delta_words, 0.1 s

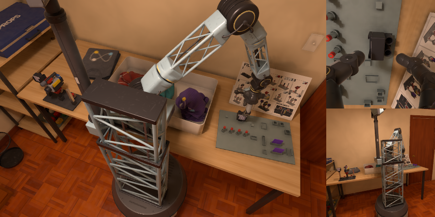R 518 1055 814, 0 100 3, 24 -3 97, 56, tips 0 -40 176, 30 124 157, 0 39 178, -30 125 157. Base. Camera 1181, 0 79 61, 100 0 0

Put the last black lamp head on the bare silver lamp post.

R down 4 tipaway 0t500500500i500500500m500500500r500500499 B500500500
